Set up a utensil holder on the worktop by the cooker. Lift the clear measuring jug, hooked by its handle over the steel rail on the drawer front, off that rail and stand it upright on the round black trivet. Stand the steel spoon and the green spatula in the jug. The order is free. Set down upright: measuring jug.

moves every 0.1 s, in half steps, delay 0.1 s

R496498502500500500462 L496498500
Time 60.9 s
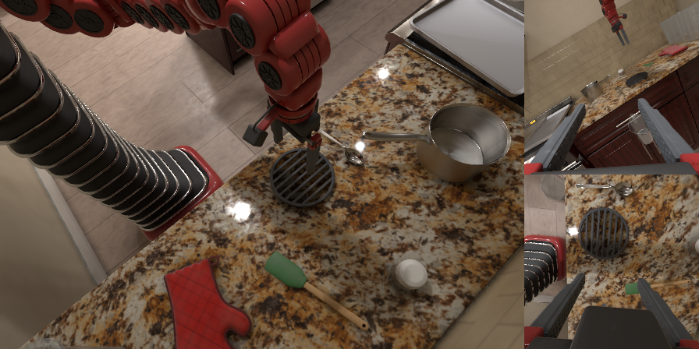C564 R503629323500600500565500424080e469566357 L459639487549507413419541458080e381634525

R505504511500502496500
R519514527498508490500
R541528552495516480500
R561544576494522472500
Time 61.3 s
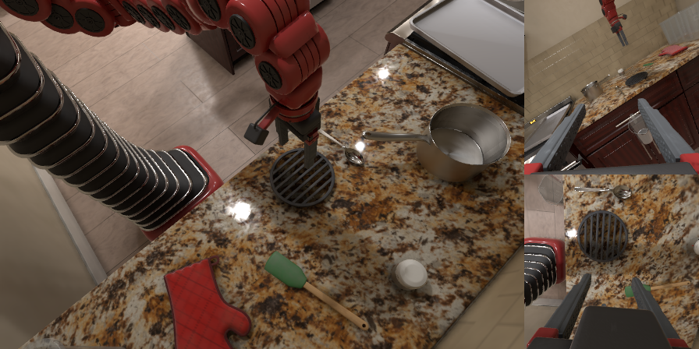C564 R506631326504600499563497422047e469569360 L459639487549507413419541458080e380634525

R562544577494522472500
R545534561494518476500
R528520538495512485500 L496496500
R516514526497510488500
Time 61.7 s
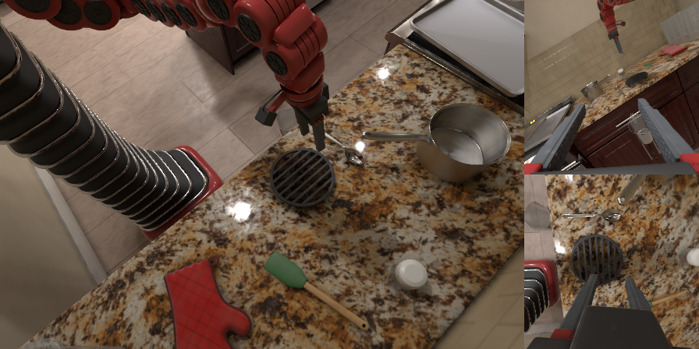C564 R515637337517598496553487416042e467577372 L459639488549507413419541458080e381634525

R514510520498508490500
R516506515499512487500e490536516 L497498499e499496503
R516504515499510487500e484564494 L498498501e502496505
R513510523e478584477
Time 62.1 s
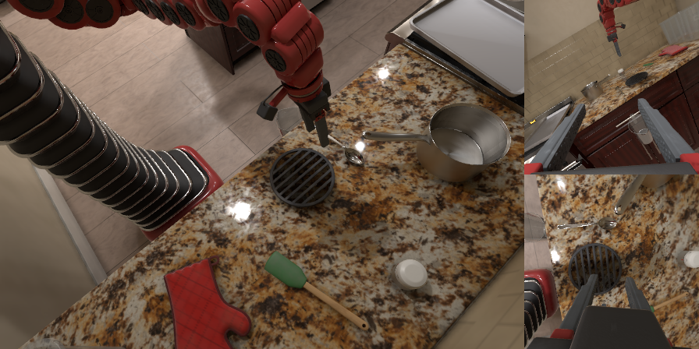C564 R517639339522597494547483413042e465582375 L459639488549507413419541458080e380634525

R511516528497504493500e479584472
R510520531498502495500e479572472
R513526538498508490500e470574468
R516530550497512484500e461578463
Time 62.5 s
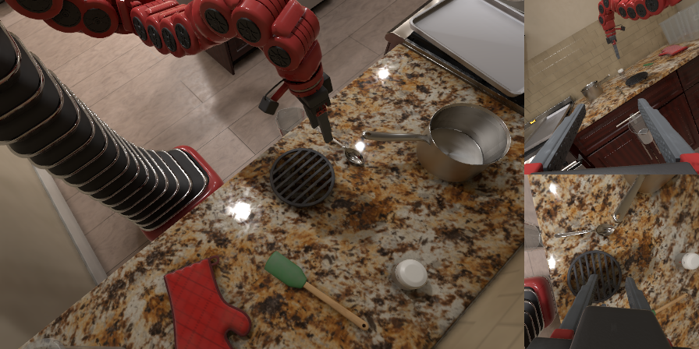C564 R520641343527596491544479413042e461594370 L459639488549507413419541458080e381634525

R517538562497516479500e456580467
R515548572498518477500e454582471
R511558587498522472500e453588479
R502568600497524469500e453602493 Le502496505
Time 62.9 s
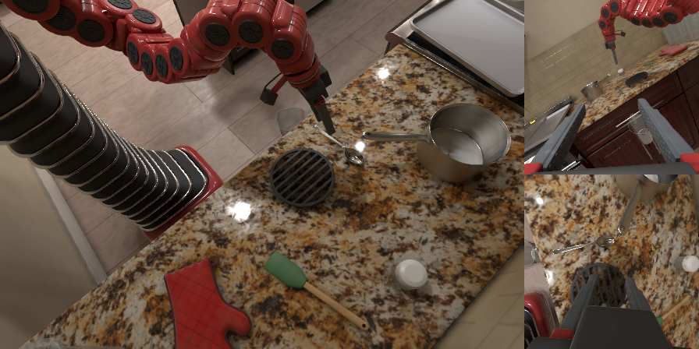C564 R523648353536592484532472410042e454606365 L459639488549507413419541458080e381633525

R490576612497528464500e449608512 Le502498504
R474578617498530461500
R459578618498530461500
R447576614499528463500
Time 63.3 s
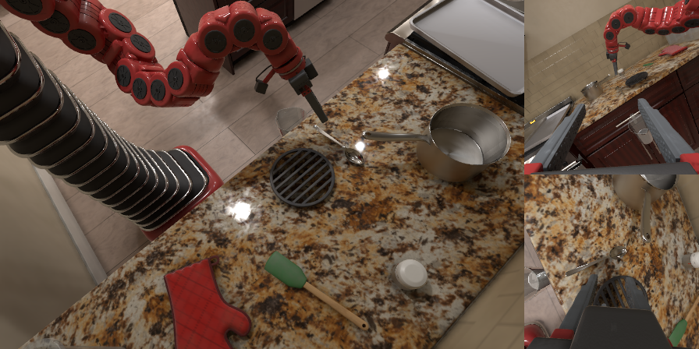C564 R521660371550582474511464407042e446623369 L459639488549507413419541458080e381633525

R440578609500528465500
R434580602502528466500
R433588594505530467500
R431596584508530470500
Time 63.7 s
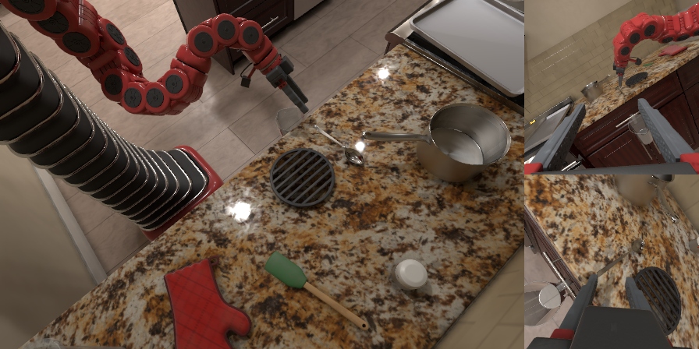C564 R511673387560572465490464407042e435637379 L459639488549507413419541458080e381633525

R429604576514530472500
R428610568516530473500
R429618556522530475500
R430624545525530478500e440582536
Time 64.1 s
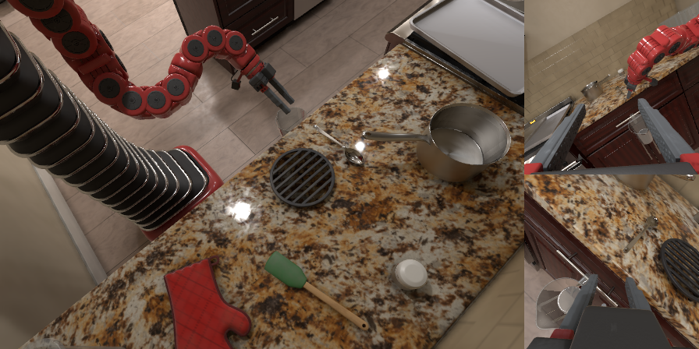C564 R501691399564565460469474408042e425651388 L459639488549507413419541458080e381634525

R433628532528528480500e438578524
R439622525531524481500e440572514
R450604516526520486500
R463576510522514490500
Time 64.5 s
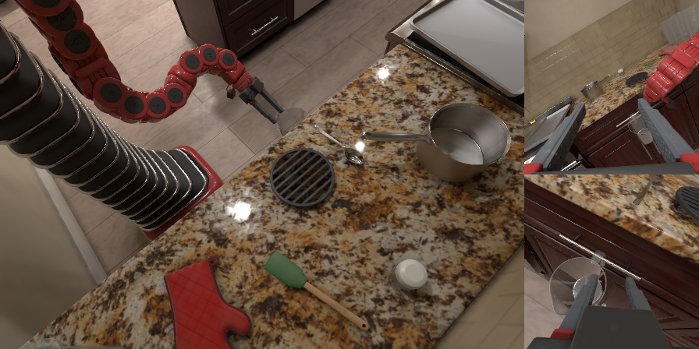C564 R491710403565564460454492411042e416663391 L459639488549507413419541458080e381634525

R476544504
hold
hold
R497500499502500499500
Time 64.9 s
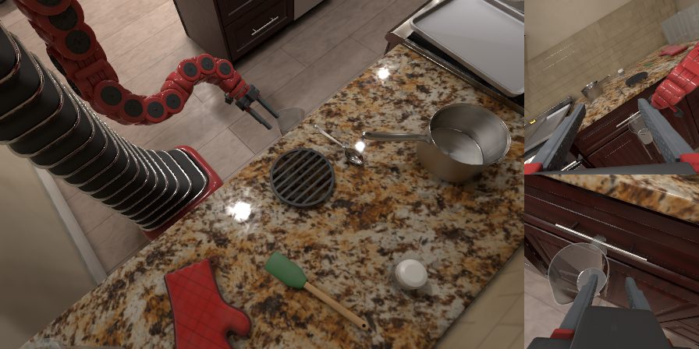C564 R488716404566565462451498413042e413666391 L459639488549507413419541458080e381634525

hold
hold
R508512499
R519528498
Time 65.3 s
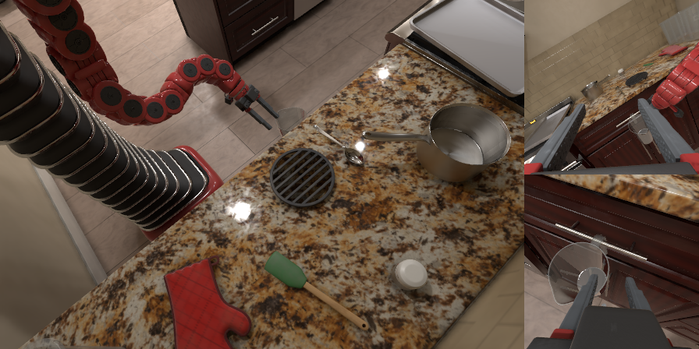C564 R489717404566565462451498413042e413666391 L459639488549507413419541458080e381634525

R534546493500498500500
R545556488
R550558479
R551552477
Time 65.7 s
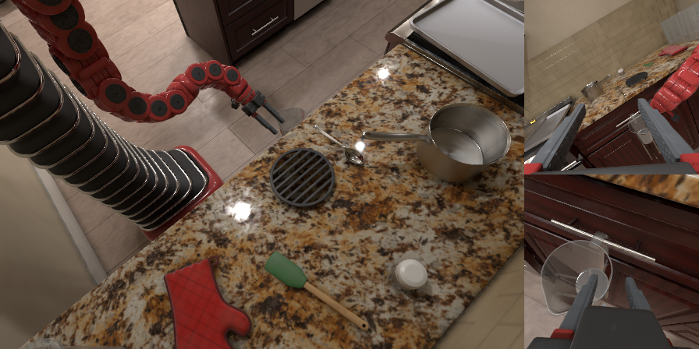C564 R494724403566565462451498413042e415669393 L459639488549507413419541458080e381634525

R545542477502498499500
R537534479
R523522487
R512510492502498499500
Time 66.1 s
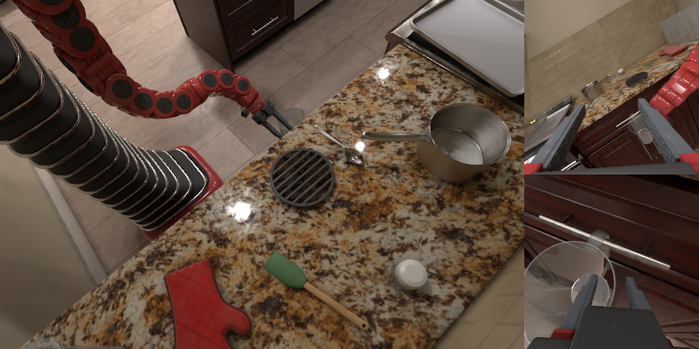C564 R502732399566565462452498412042e419671396 L459639488549507413419541458080e381634525

hold
hold
R500498500
hold
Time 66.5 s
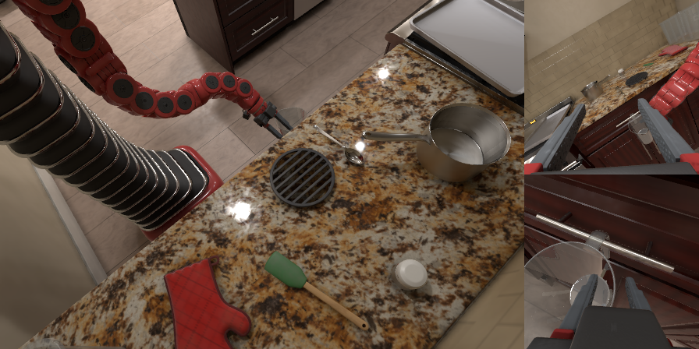C564 R502732399566565463452499412042e419671395 L459639488549507413419541458080e381634525

hold
hold
R498496501
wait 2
R499496498500500500460
R499496498500500500460
R499496498500500500460
hold
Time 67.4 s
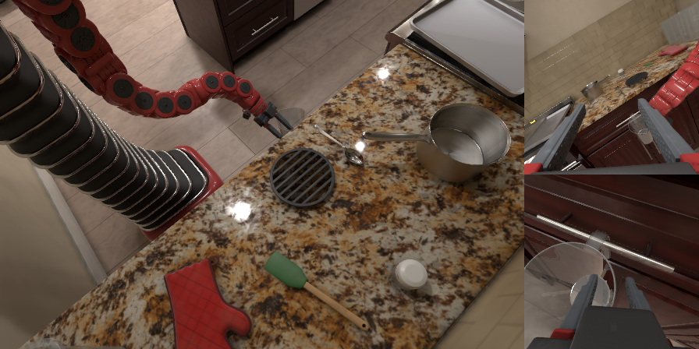C564 R502732399566565463452499412028e419671395 L459639488549507413419541458080e381634525

R498498501500500500472
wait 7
R498498496
hold
hold
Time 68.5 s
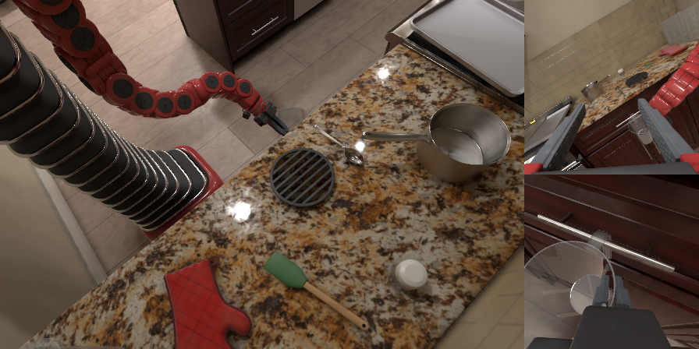C564 R502732399566565463453499412008e419671395 L459639488549507413419541458080e381634525

R499476498
R498452501
R498420505
R494400505
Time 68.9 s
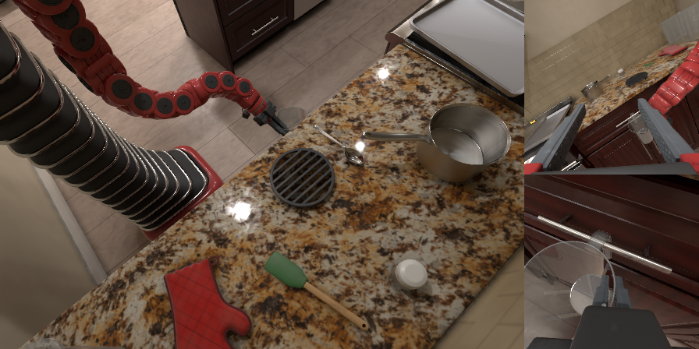C564 R502728399566566464453499412008e419669393 L459639488549507413419541458080e381634525

R491390509e510452478
R487384506
R487380510499502498500
R482376515502506499500
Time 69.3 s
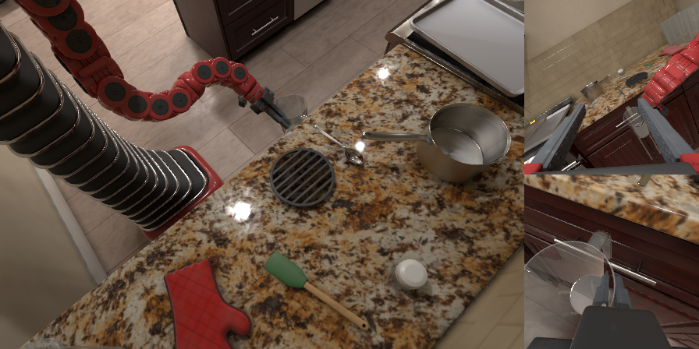C564 R501711400566566464453499412008e420661390 L459639488549507413419541458080e381634525

R473372519505512502500
R468372521508516503500
R472390520508516503500e510480555
R480414514507514501500e490514588
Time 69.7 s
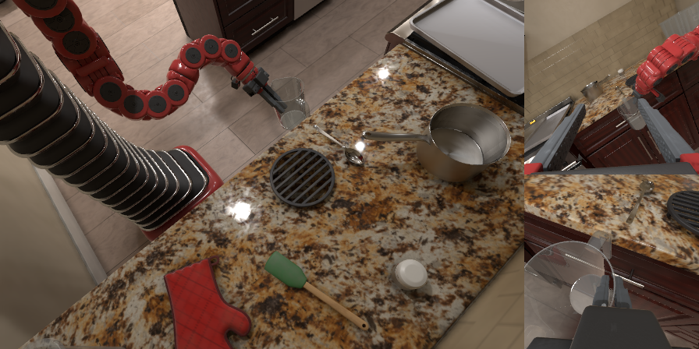C564 R497692404564568463449501414008e422654392 L459639488549507413419541458080e381633525

R485436507505512502500e471534619
R483450501504512505500e468528622
R481454498504512505500e476510612
R479452498503512503500e486492601
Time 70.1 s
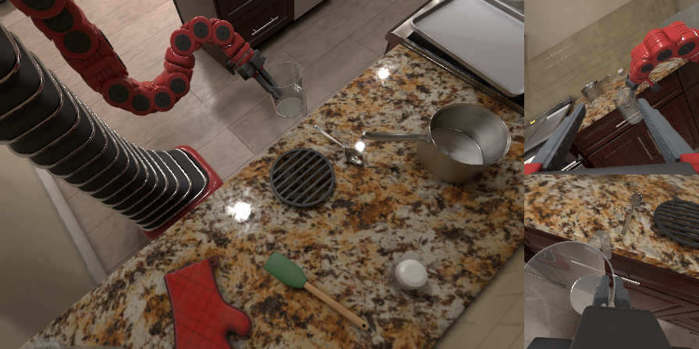C564 R495682405560570461443503418008e418658410 L459639488549507413419541458080e381633525

R481432498506516504500e497470618
R477410497510522507500e510438643
R475390487515526509500e528402654
R473378470518530510500e548374639
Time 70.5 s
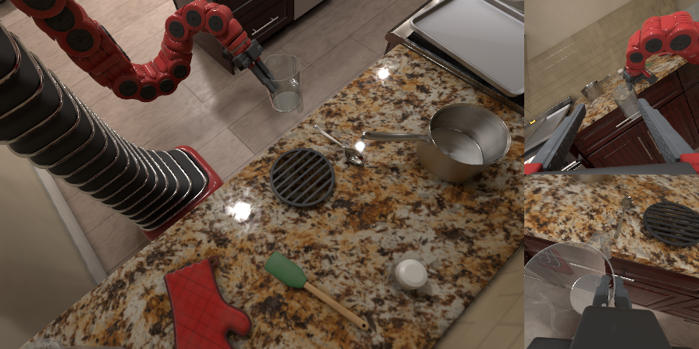C564 R492671405554573459436504423008e419651429 L459639488549507413419541458080e381634525

R478384442515528509500e561366600
R490404406512524508500e569374550
R502434378509518505500e568390509
R513462360506512504500e561406479
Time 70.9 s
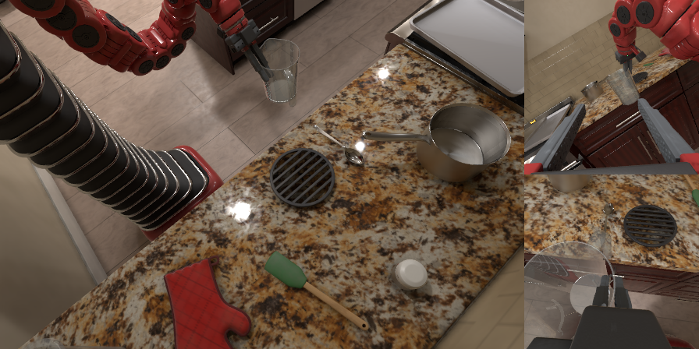C564 R489655396544579459426507433008e429631441 L459639488549507413419541458080e381634525

R519482353e552418459
R523494351e552442435
R524500349e553466414
R524504349e555488398
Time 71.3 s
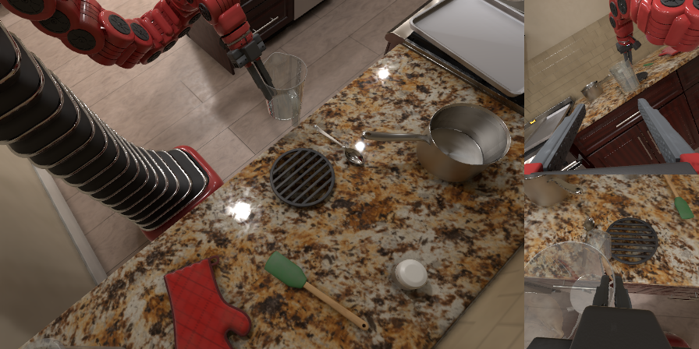C564 R492652374541581459423506436008e438620432 L459639488549507413419541458080e381634525

R524506349
R525508348
R526508350
R524508355500500496500
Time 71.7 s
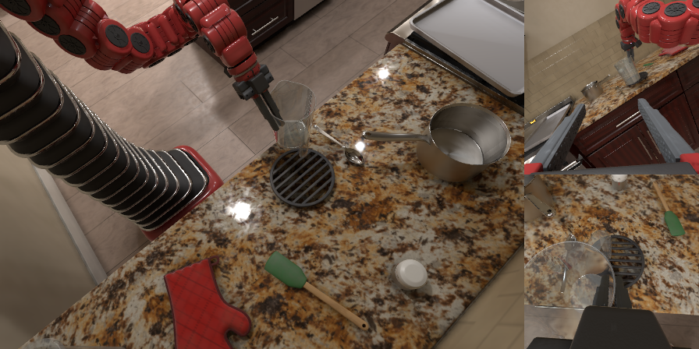C564 R497654351541581458423506436008e447620414 L459639488549507413419541458080e381634525

R521506367
R515504392
R508502422
R504500456
